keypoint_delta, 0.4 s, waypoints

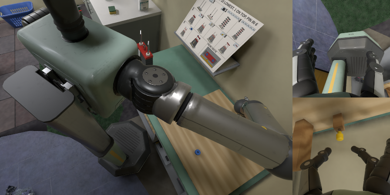R 623 735 321, 69 71 14, -19 -1 98, 49, tips 0 -34 145, 23 102 129, 0 33 147, -23 103 129. L -520 1230 497, 1 98 -21, 75 13 65, 126, tips 0 76 145, 23 -74 147, 0 -74 147, -23 -74 147. Base. Camera 1701, 2 86 51, 100 -2 0

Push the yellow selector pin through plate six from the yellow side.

R510519502496499513503499484t500505500i500499501m500492499r500499501 L500500500 B500500500
